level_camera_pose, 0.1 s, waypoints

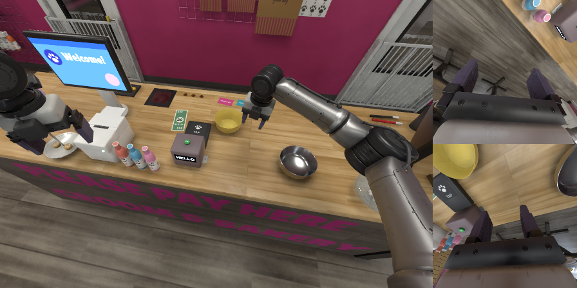R 136 470 455, -6 100 5, 91 7 -40, 54. L -354 320 250, 0 100 0, 95 0 32, 94. Camera 677, 0 80 60, 100 0 0
R534618364494600505591507460054 L411580312500600500595500532094

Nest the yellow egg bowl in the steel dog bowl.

R529626376492599508576511435044
